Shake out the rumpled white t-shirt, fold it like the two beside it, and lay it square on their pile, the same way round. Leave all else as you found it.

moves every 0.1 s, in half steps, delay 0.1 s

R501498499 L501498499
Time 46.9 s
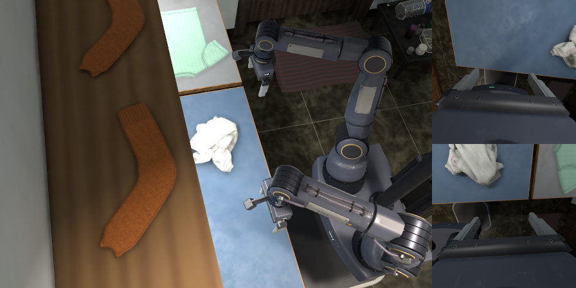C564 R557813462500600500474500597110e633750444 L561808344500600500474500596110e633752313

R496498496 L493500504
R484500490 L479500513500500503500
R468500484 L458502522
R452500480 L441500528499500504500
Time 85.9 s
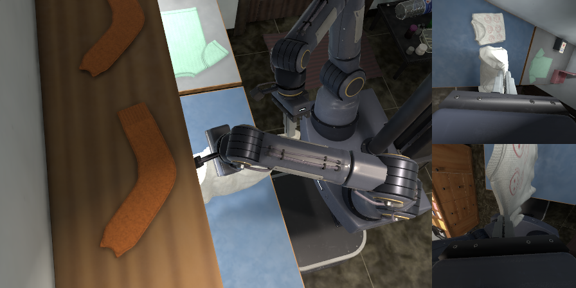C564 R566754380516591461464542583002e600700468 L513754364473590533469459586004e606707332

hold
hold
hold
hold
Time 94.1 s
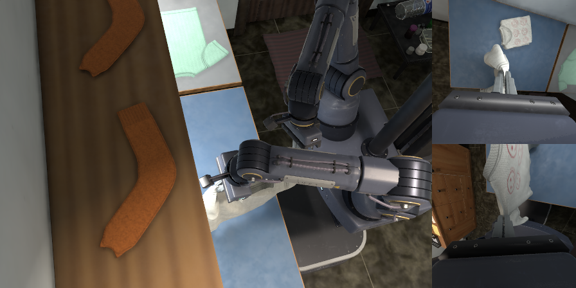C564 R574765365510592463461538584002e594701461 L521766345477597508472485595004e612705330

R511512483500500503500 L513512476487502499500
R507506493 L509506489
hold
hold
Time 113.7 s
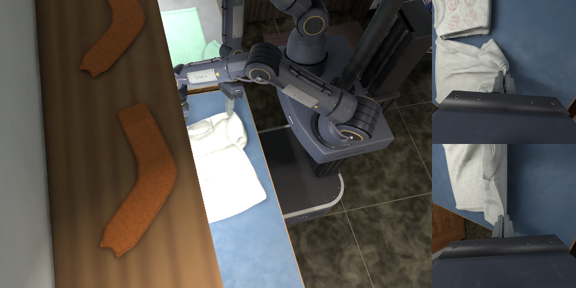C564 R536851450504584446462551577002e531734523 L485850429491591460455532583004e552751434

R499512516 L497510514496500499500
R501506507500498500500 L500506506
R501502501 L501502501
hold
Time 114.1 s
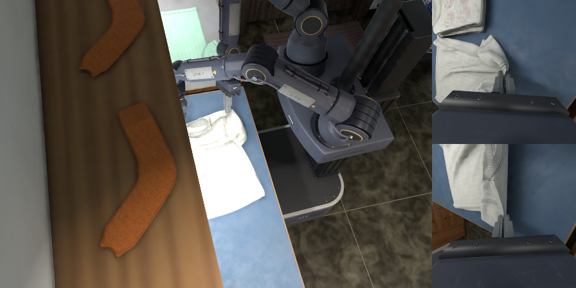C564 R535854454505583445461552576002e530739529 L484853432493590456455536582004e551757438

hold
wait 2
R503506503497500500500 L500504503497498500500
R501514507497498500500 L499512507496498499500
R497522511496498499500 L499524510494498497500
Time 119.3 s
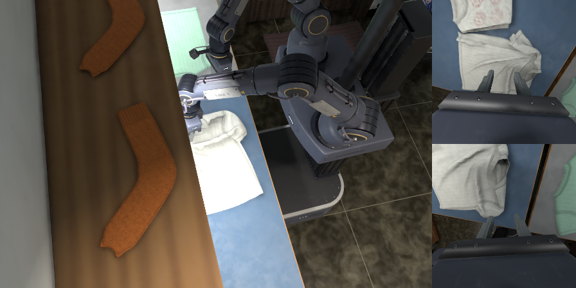C564 R523823465503598482460518590045e555709520 L499819410498600492460506591045e567720402

R477460480510500499500 L531470438508500497500
R477460480508500500500 L533472436508500497500
R480464480507500501500 L527476445506500497500
R484472484506502500500 L521478456504500499500
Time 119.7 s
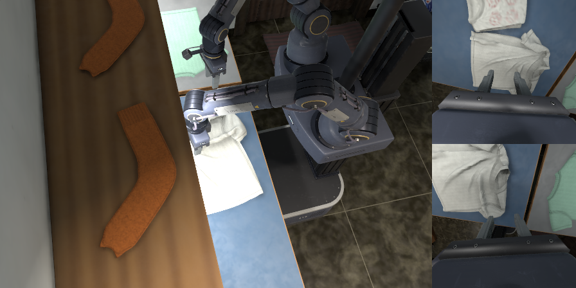C564 R518814461503599489460512591045e555709517 L505812396499600498460501592045e575716392

R493484493504500499500 L514486475
R497492500 L506492489
hold
hold
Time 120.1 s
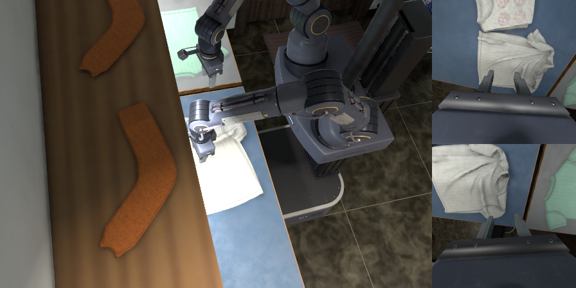C564 R515810458503600492460509591045e555709515 L508809390500600500460500592045e578714388

L503500500
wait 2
R501500501
L503500503
hold
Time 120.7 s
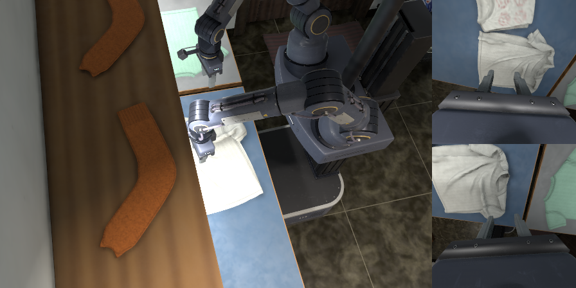C564 R515810459503600492460509591045e555709515 L508809390500600500460500592045e578714388

hold
hold
R504504499501500501495 L510502496500508500500
R506512497503500503500 L520504494500514500500
R507520493507498504500 L528508492500520500500
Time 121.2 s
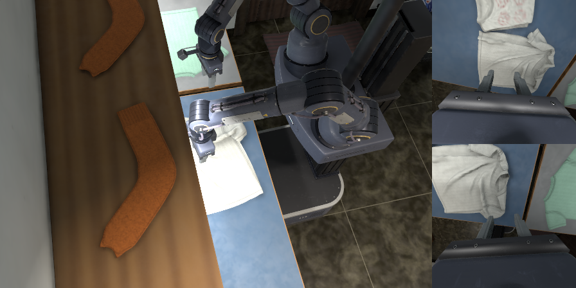C564 R515810459503600492460508591045e555709514 L509810390500600500462500593045e578714388

R506524492508498506506 L535512490499528501500
R507524490508498506500 L538514490499530501500
R509526492508498503500 L540512492497530500500
R507526490508496503500 L538514490497530500500
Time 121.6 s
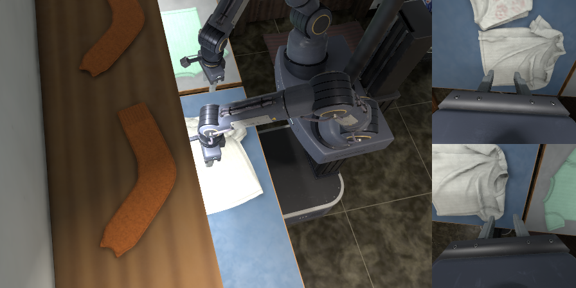C564 R516816457500600498459502591040e553710510 L516812388499600499481500598045e583712385

R506528492508498506500 L537514492499530501500
R506528492508498506500 L537512492499530501500
R506528492508496506500 L538512490499530501500
R506528492508498506500 L535512490497530500500
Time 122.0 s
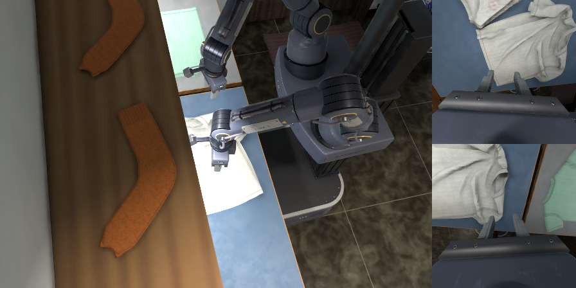C564 R518822455497600504457495590040e550712503 L524816385498600498504502600045e588710382

R509528492508498506500 L538510490497530500500
R507528493510498504500 L540512492499530501500
R507526493508498503500 L538512490499530501500
R507526490507496504500 L538514493499530499500
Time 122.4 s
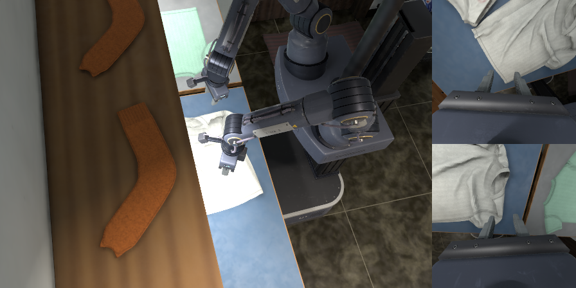C564 R519828453493599511456487589040e548714495 L532819383497600497526504596045e593708379

R506526492508496506500 L538514493499530499500
R507526493508498506500 L540514492499530501500
R506524492508498506500 L538514493499530501500
R507526493510498504500 L537514492499530501500
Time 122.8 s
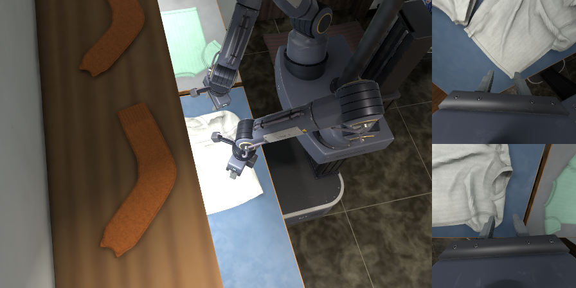C564 R520834451489598517455480587040e547717487 L540822381496600497548505588045e597707377

R507526493510498504500 L533512490497530500500
R507526493507498504500 L535512490497530500500
R507524493507496504500 L538514493499530501500
R507526490508496506500 L538514493499530501500
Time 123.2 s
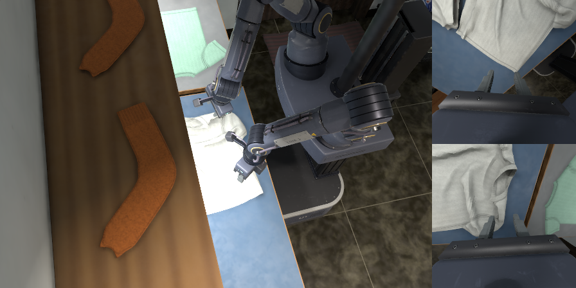C564 R521840449486596524454472584040e547721478 L547825379495600496567506574045e601707375

R507526490508498506500 L538514490499530501500
R506526492508498506500 L538514490497530500500
R507526493507498504500 L537512492497530500500
R507526493508498503500 L535512493499530501500
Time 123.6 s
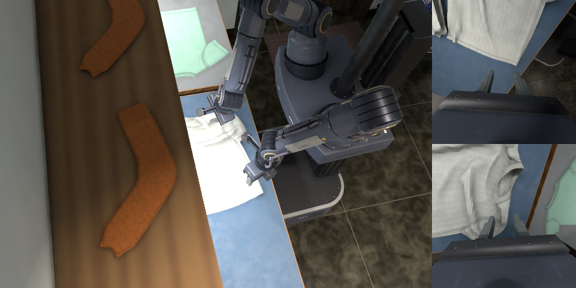C564 R522846446482594530453465581040e547725469 L555829377493600497582507556045e605707373

R506526492510496504500e497528466 L537512494499528501500
R504520493 L530508496497522500500
R503512497503498503500 L520506497499516499500
R503506500 L511502500500510500500
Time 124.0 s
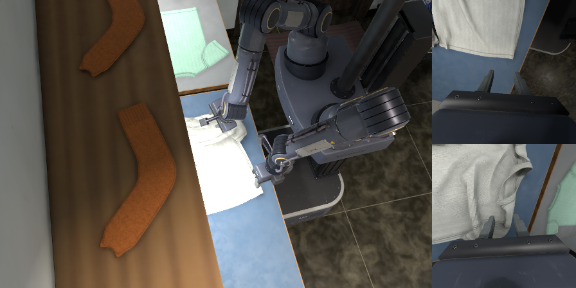C564 R523852444479591535453459578040e547731462 L562831375492600497592509539045e608706371

R501502501501500501500
L503498503
hold
R501498501
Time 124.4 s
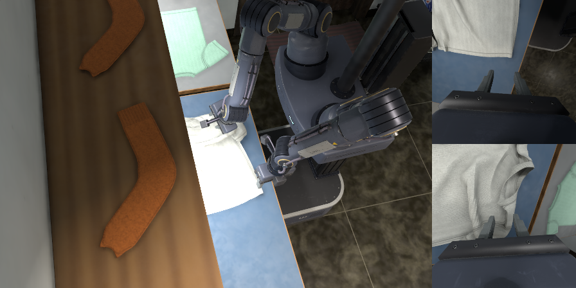C564 R523853444478590536453457577040e548732460 L564832375492600497594509534045e609706371

hold
hold
R500498503 L500498503
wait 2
R501498501
hold
R500502503
R499510507
R497518511
